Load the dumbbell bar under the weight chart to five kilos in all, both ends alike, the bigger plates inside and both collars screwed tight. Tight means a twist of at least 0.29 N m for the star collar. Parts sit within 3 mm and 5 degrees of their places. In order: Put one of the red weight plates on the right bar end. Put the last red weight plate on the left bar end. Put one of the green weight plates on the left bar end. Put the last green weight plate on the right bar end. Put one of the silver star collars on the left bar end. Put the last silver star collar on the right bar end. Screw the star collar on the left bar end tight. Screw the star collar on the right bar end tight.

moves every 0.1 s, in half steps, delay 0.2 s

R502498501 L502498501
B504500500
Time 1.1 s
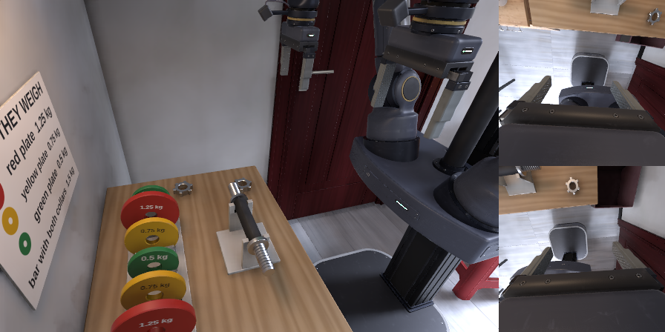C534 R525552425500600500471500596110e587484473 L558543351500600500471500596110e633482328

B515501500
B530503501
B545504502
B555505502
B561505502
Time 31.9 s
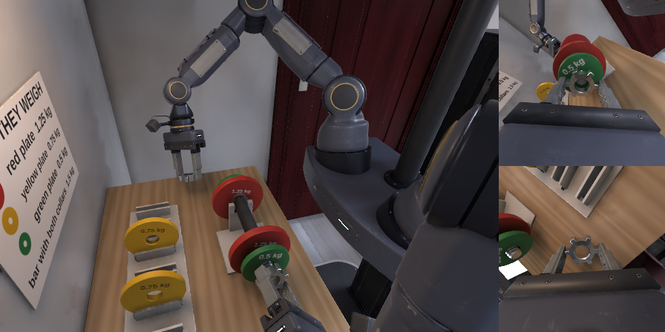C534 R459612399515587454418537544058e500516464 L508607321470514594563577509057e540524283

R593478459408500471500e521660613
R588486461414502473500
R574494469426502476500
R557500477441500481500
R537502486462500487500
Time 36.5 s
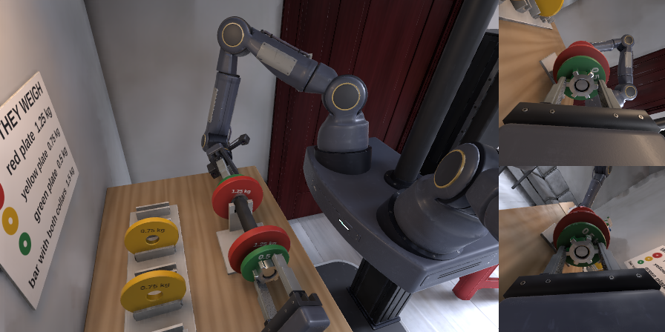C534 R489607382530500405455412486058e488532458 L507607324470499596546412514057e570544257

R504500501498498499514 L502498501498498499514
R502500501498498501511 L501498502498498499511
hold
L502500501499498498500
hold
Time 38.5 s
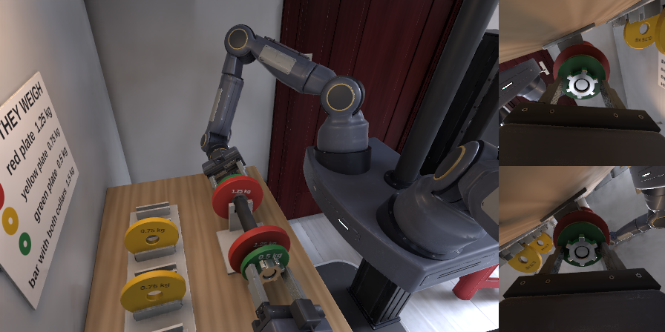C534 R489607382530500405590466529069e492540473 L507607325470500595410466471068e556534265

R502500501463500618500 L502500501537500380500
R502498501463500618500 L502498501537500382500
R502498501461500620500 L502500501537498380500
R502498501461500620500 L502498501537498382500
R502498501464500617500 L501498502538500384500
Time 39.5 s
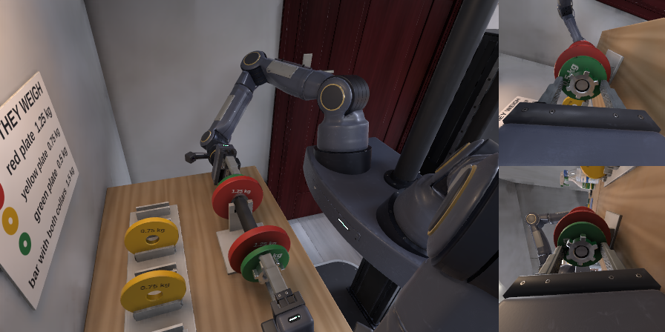C534 R489607382530500405473596491069e505562493 L507607325470500595527596508068e541530277

L502498501501500496500
hold
hold
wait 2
R504498499
hold
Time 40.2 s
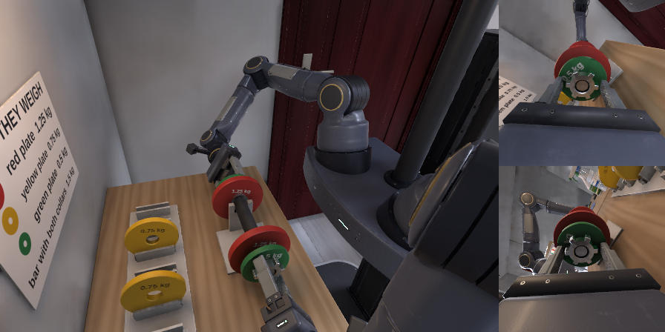C534 R489607382531500405452587485069e507567495 L507606325470500595548587515068e539530280

hold
hold
R500498500498500499460 L502500499500500500460
R500498500498500499460 L502500499500500500460
R502498501500500500460 L502500501499500502460
hold
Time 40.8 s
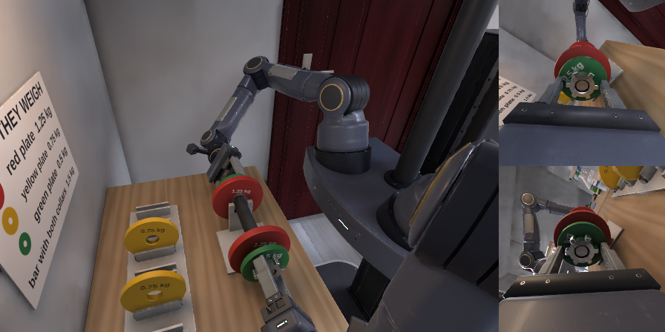C534 R489607382531500405453587484069e507567495 L507607325470500595548587515068e539530280

R502500499501500498460 L502498501499500502460
R502500499501500498490 L502498501500500500490
R502500499501500498490 L502498501499500502490
R502500501501500496490 L502498501499500504490
R502500499506500479500 L502498501494500521500
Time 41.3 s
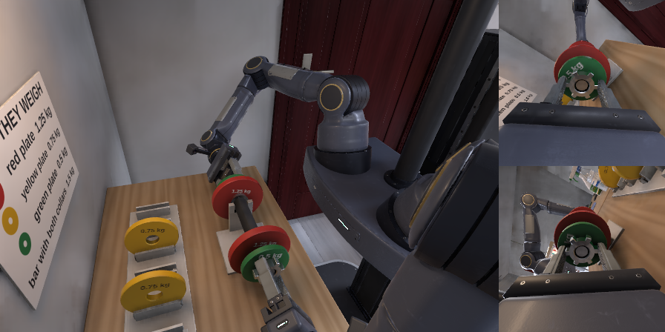C534 R489607382531500405453587485058e507567495 L507607325470500595547587515057e539530280

R502500499514500458500 L502498501488500542500
R502500499524500426500 L502498501476500576500
R502500499532500399500 L502498501468500601500
R502500499538500384500 L502498501464500617500
R502500499539498380500 L502498501463500618500
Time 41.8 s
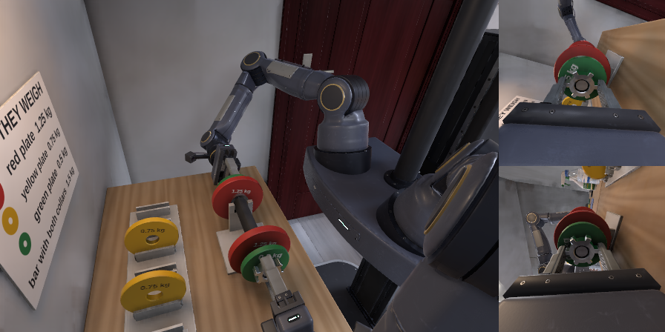C534 R489607382530499405490599496058e505563493 L507607325470500595509600503057e541530278

R502500499539498380500 L502498501463500618500
R502500499539498382500 L502498501461500618500
R502500499539498382500e476460460 L502498501461500618500e522506481
R502500499539498380500 L502498501461500620500
R502500499539498380500 L501498502461500620500
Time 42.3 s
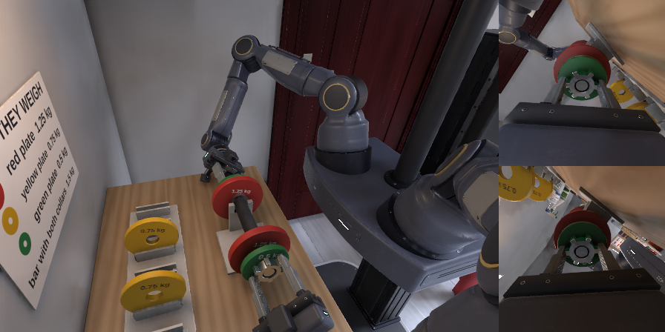C534 R489607382530499405580554525058e497549484 L507607325470500595420554475057e548532271

R502500499539498382500 L501498502461500620500
R502500499536498383500 L501498502463500618500
R502500499537498380500 L501498502462500622500
R502500499537498382500 L502498501463500618500
R502500499537498382500 L502498501463500618500
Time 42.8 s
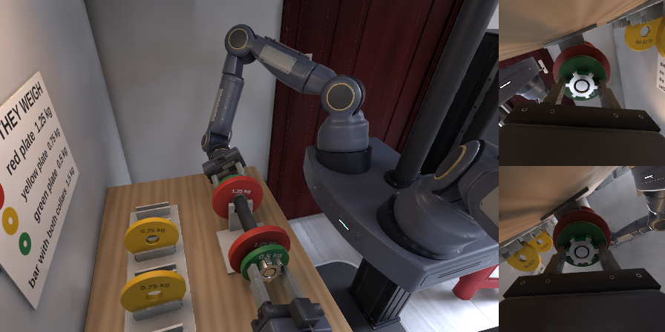C534 R489607381529500404582449525058e492540473 L507607325470500595418449474057e555535266

R502500499537498382500 L501498502463500618500
R502500499537498380500 L501498502461500620500
R502500499535498379500 L501498502461500620500
R502500499533498387500e491494468 L501498502465500613500
R502500499521498429500 L502498501477500570500
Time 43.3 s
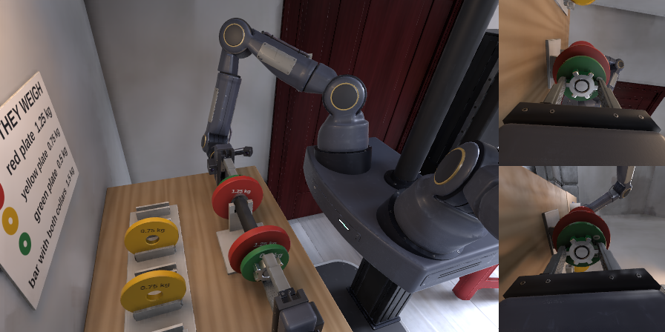C534 R489607381530500405493400497058e489534462 L507607325470500595507400502057e564540260

R502500501507500471500 L502498501490500528500
hold
R502500501498500499500
R502498501500500500500
hold
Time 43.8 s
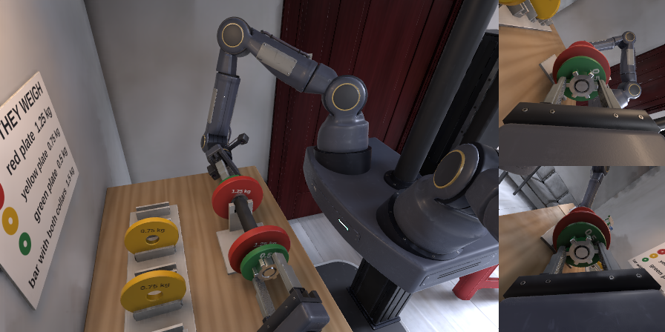C534 R489607381530500405452414484058e488533458 L507607325470500595548414515057e570544257

hold
hold
R502500501499500502514 L502500501500500500514
R502500501497500503511 L502500501501498498511
hold
hold
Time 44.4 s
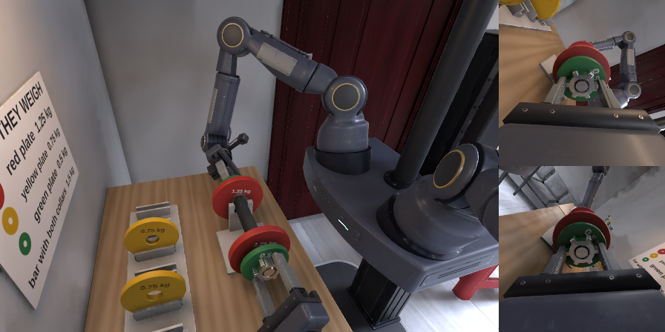C534 R489607381530500405452414484058e488533458 L507607325470500595548414515057e570544257

hold
R502498501499500502500 L502498501501500498500
hold
R502498501499500504500 L500498500501500496500
R502500501494500521500 L500498500506500481500
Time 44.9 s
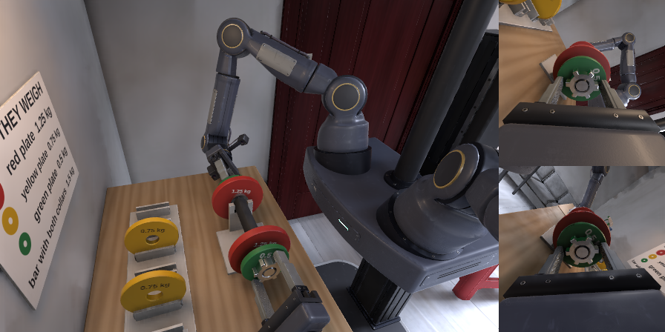C534 R489607381530500405453413485069e488533458 L507607325469500595547413515068e570544257

R502500501486500542500 L502498501512500458500
R502498501476500574500 L501500502524500426500
R502498501468500603500 L501500502532500397500
R502498501464500617500 L501498502536500383500
R501500502463500618500 L502498501538500384500
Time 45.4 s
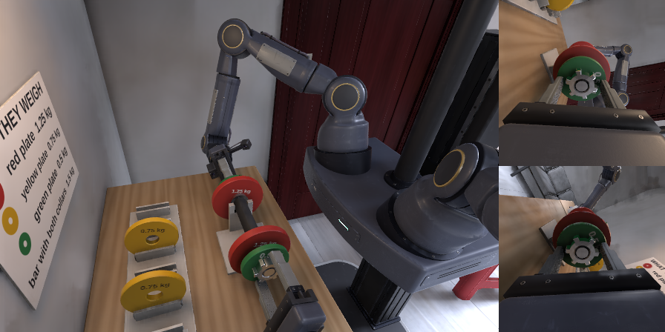C534 R489607381531500405481402494069e488534460 L507607325469500595519402506068e567541258

R501500502461500618500 L502498501539500382500
R502498501461500620500 L502498501539500382500
R502498501463500620500 L501498502537500380500
R502498501463500618500e516530544 L502500501536500383500
R502500501461500618500 L502498501537500382500
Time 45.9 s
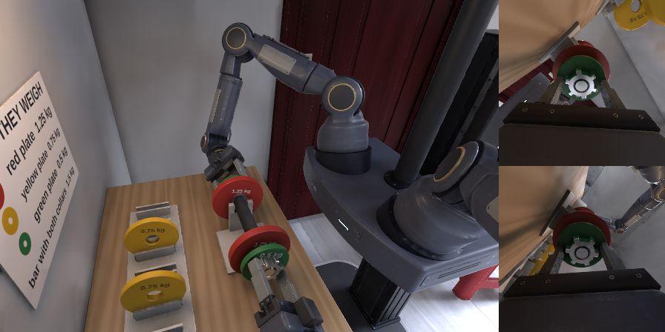C534 R489607381531500405575438524069e491539470 L507607325470500595425438476068e557536264

R499500502461500620500 L502498501539500380500
R501498502463500618500 L501498502539500382500
R502498501463500618500 L502500501536500383500
R502498501461500618500 L502500501537500382500
R502498501461500618500 L502500501537500382500
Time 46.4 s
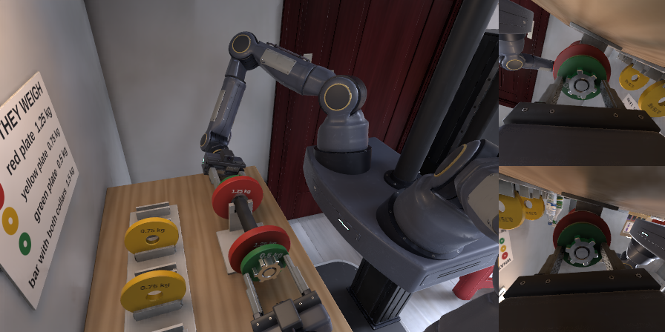C534 R489607381531500405586542528069e496547481 L507607325470500595413542473068e549532270

R502498501463502618500 L502498501537500382500
R502498501463500618500 L502498501537498380500
R502500501464500617500e528562531 L502498501537498382500
R502500501463500612500 L502500501537500388500
R502498501476500574500 L501500502523500428500
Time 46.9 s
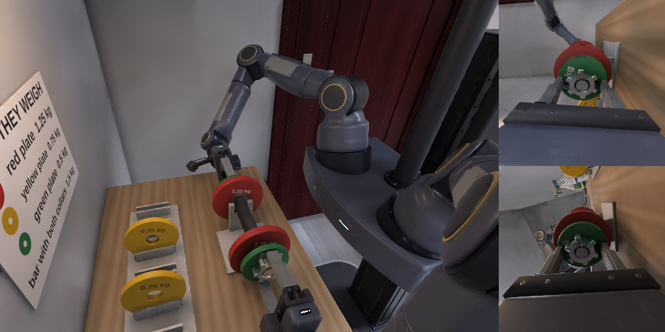C534 R489607381530500405504600501069e502558490 L507607325470500595496600498068e543530276

L502500501508500473500
R502498499499500504500 L502498501501500496500
hold
R502498501500500500460 L502498501500500500460
R502498501501500498460 L502498501500500500460
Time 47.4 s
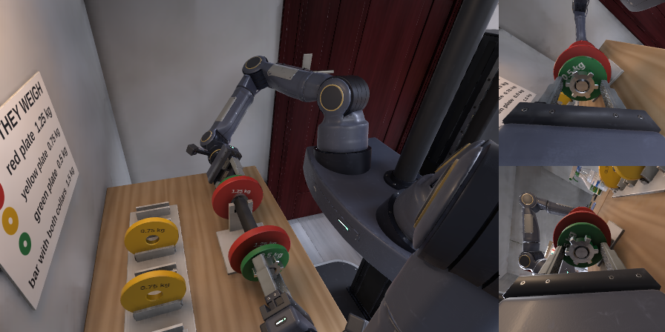C534 R489607381531500405452586485069e506567494 L507607326470500595548587515068e539530279

R504500501501500498460 L502498499499500502460
hold
L502500501499500502460
L500498500499500502490e494502505
R502498501501500498500 L500498500499500502490e494502505
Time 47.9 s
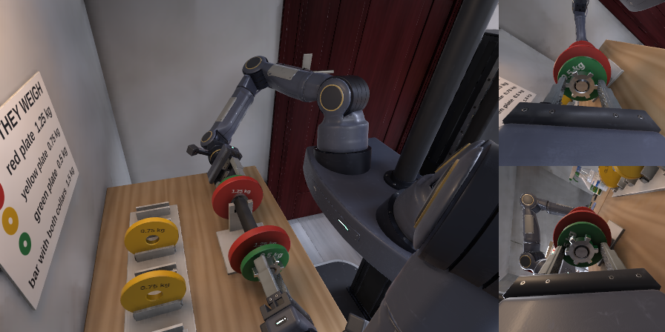C534 R489607381530500405453587485069e506567495 L507607326470500595547587515057e539530279

R500498500501500498460 L500498500499500502490e495502503
R500498500501500496490 L502498499499500504500
R500498500506500481490 L502498499494500521500
R500498500514500458490 L502498501488500542500
R501498498524500424500 L502498501478500575500
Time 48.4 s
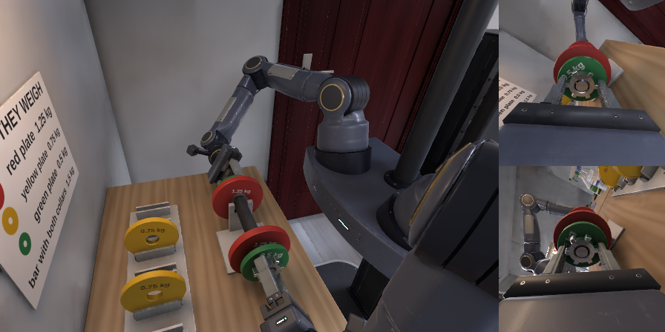C534 R489607381531500405454588485058e506566494 L507607326470500595546588514057e539530280

R501498498532500397500 L502498501468500603500
R501500498536500383500 L502498501464500617500
R501500498540500378500 L502498501462500622500
R501500498539500380500 L502498501463500620500
R501500498540500378500 L500498500462500622500
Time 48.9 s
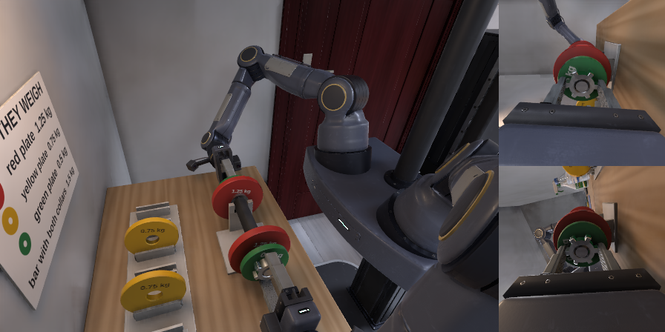C534 R489607381530499405521598506058e501556489 L507607326469500595479598493057e543531275

R502500499538498378500e475464457 L500498500461500620500
R502502499537498382500 L500498500461500618500
R502502499539498382500 L502498501463500618500
R502502499540498378500 L500498500463500620500e525512480
R502502499539498380500 L500498500461500618500
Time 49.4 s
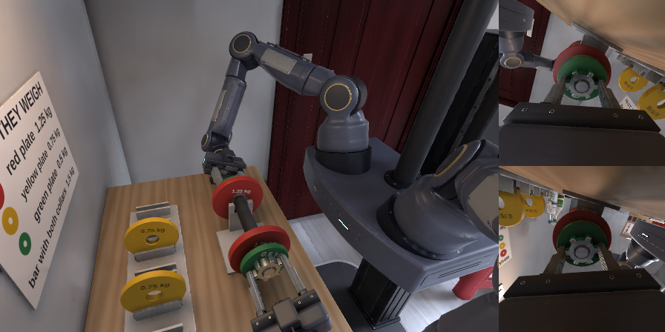C534 R489606381530499405593524529058e495545479 L507607326470500595408524471057e551533269

R504502499537498382500 L500498500461500620500
R504502499537498382500 L502498501463500618500
R504502499537498382500 L502498501464500617500
R504502499537498380500 L502498501463500618500
R504500499537498382500 L502498501463500618500
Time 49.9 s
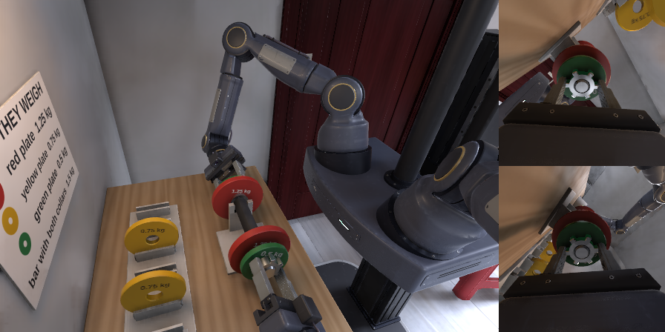C534 R489606380529500404562424519058e490537468 L507607326470500595439424480057e558537263

R504500499535498379500e489492466 L502498501461500620500
R504500499533498389500 L500498500465500611500
R504500501522498425500 L500498500476500574500
hold
R504498501500498494500 L502498501498498506500
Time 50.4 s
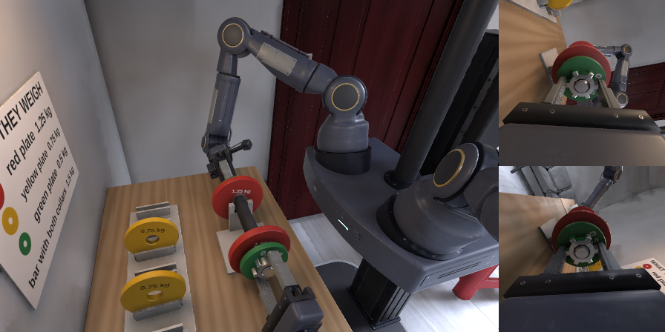C534 R489607380530501405465407489058e488533458 L506607326470500595535407511057e568543258

hold
hold
R504498501498500499514 L502498501501498498514
R504498501498500501511 L502498501501500498511
hold
hold
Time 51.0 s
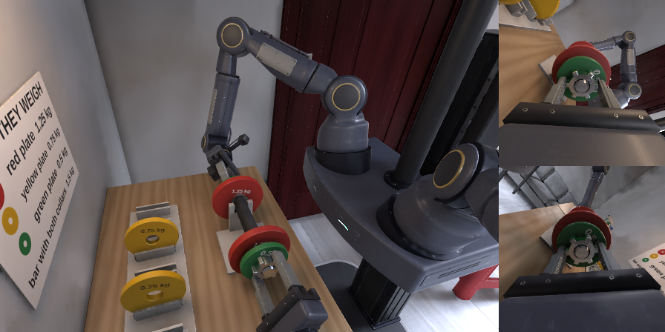C534 R489607380530501405452413485058e488533457 L506607327470500595548413515057e569544257

L502500501501498498500
L500500500
R500500500499500502500
R502500501498500506500 L502498501501500496500
R502498501494500521500 L502498501506500481500
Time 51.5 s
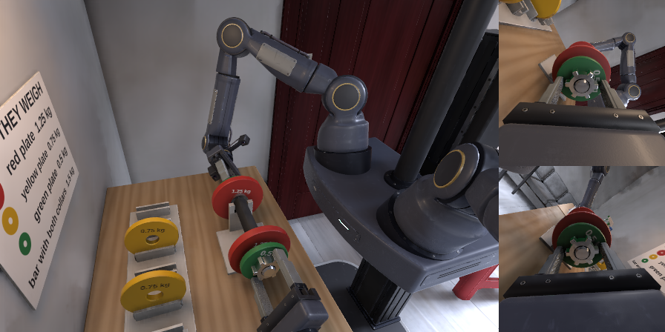C534 R490607380530500405453413485069e488533457 L506607326469500595546413515068e569544257

R501498502486500542500 L502498501512500458500
R501498502476500574500 L501500502524500426500
R502500501468500603500 L501500502532500397500
R502498501464500615500 L501498502536500385500
R502500501463500618500 L502498501538500384500
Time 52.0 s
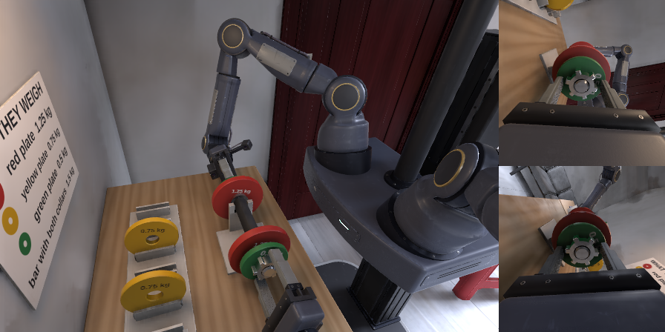C534 R490607380530500405481402494069e488534460 L506607326469500595518402506068e567542258

R501498502463500618500 L502498501539500382500
R501498502463500618500 L502500501539500382500
R502498501463500618500e514528544 L502498501537500382500
R502500501463500618500 L502500501537500382500
R502500501461500620500 L501498502539500380500
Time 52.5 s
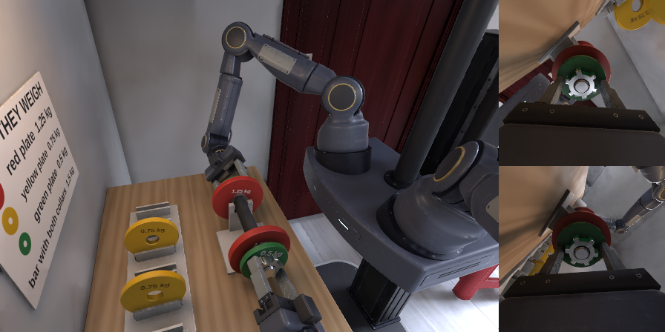C534 R490607380530500405574437524069e491538469 L506607326469500595426438476068e557536264

R502498501461500618500 L501500502538500384500
R502498501463500620500 L502498501537500380500
R502498501463500620500 L502498501537500382500e464490531
R502500501463500618500 L502498501539500382500
R499500502463500618500 L500500500539500382500
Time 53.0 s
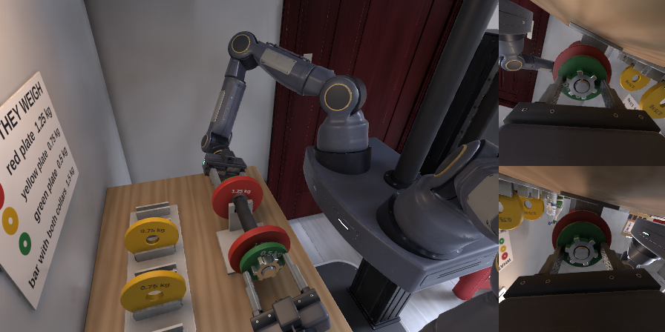C534 R490607380530500405587541527069e495546480 L506607326470500595413542472068e549532270

R502498501464500617500 L500498500537500382500
R502498501463500618500 L502498501537500382500
R502498501461500618500e529560536 L502498501536500383500
R502498501463500612500 L502500501535500387500
R502500501477500570500 L502500501523500430500
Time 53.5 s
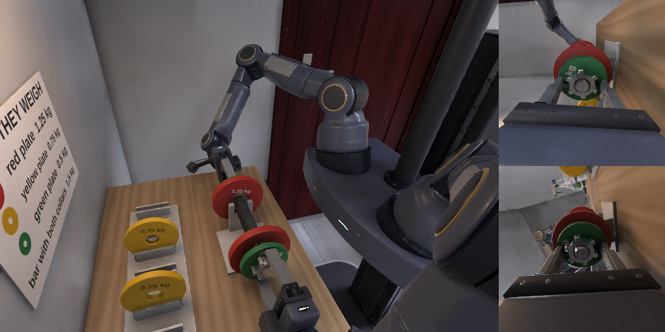C534 R490607380530500405504600501069e501558490 L506606326470500595496600499068e542530277

R502498501492500529500 L502500501510500472500
hold
L502498501
R502500501501500498460 L502498501499500502460
R502500501501500498460 L502498501498500501460
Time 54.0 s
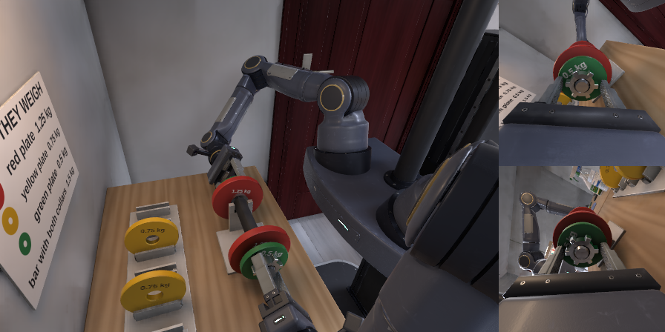C534 R490607380531500405452586484069e505566494 L506607326470500595548586516068e538531280

R502498501501500498460 L502498501498500501460
hold
hold
R502500499500500500490 L502498501501500502460
R502500499501500498490 L502498501501500502490
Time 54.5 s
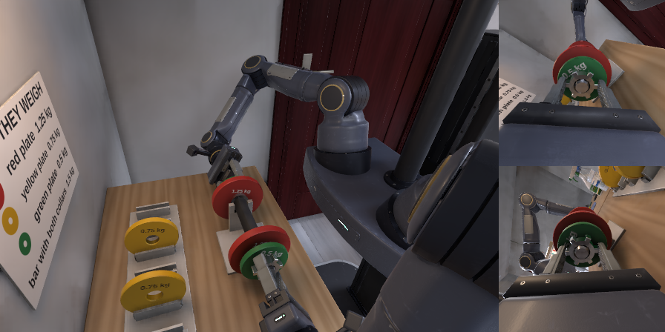C534 R490607380531500405453587485058e505566494 L506607327470501595547587514057e539530280

R502500499501500498490 L502498501501500502490
R502500499501500496500 L502498501501500504490
R502500499506500481500 L502498501494500519500
R502500499514500458500 L502498501488500542500
R502500499524500424500 L502498501477500577500
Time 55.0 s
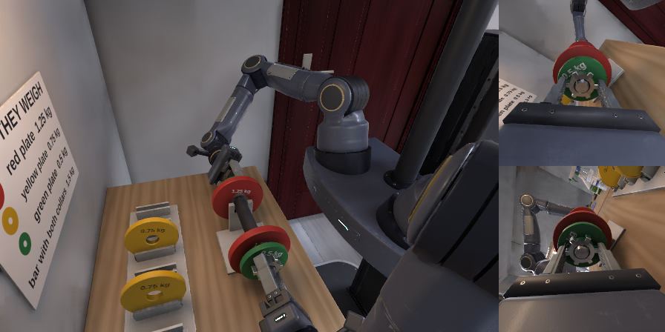C534 R490607380531500405455588485058e505566494 L506607327470501595545588514057e539530280

R502500499532500397500 L502498501468500601500
R502500499538500384500 L502498501464500615500
R502500499539500382500 L502498501463500620500
R502500499539500380500 L502498501463500620500e521506479
R502500499539500382500e476458460 L502498501463500620500
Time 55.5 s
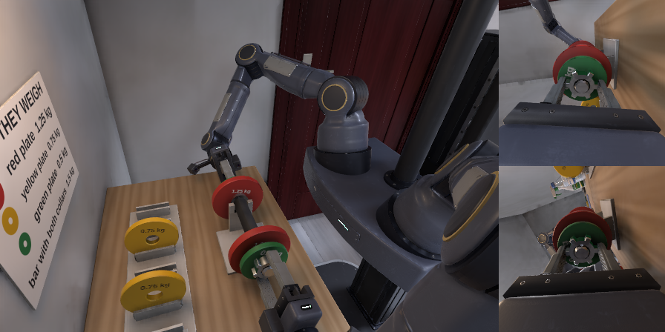C534 R490607380530500405532594510058e500556488 L506607327469500595469594490057e543531276

R502500499537498380500 L502498501461500620500
R502500499537498382500 L502498501461500620500
R502500499539498380500 L502498501461500620500
R502500499539498380500 L502498501461500620500
R502500499539498382500 L502498501461500618500
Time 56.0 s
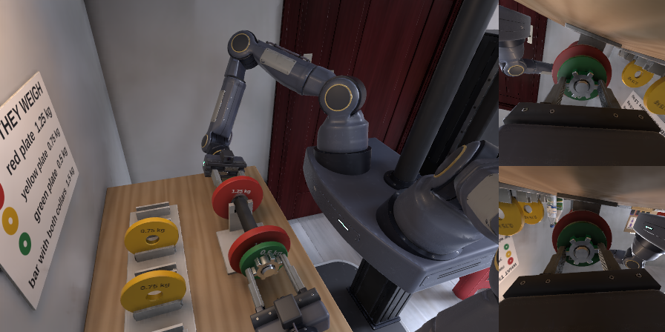C534 R490607380530499405595512530058e494545478 L506607327469500595405512470057e550533270

R502500499537498382500 L502498501461500618500
R504500499537498380500 L502498501461500620500
R504500499536498383500 L502498501461500618500
R504500499536498383500 L502498501461500618500
R504500499537498382500e489490466 L502498501461500620500
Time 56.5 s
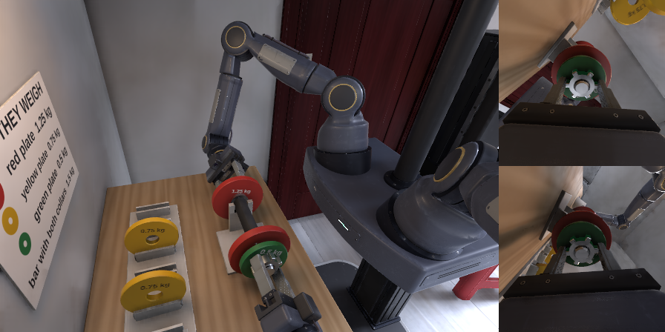C534 R490607379529500404553417516058e490537467 L506607327469500595447417483057e558537264

R504500499537498382500 L502498501461500618500
R504500499533498389500 L502498501464500610500
R502500499522500425500 L502498501474500574500
R502500499509500469500 L502498501489500530500
hold
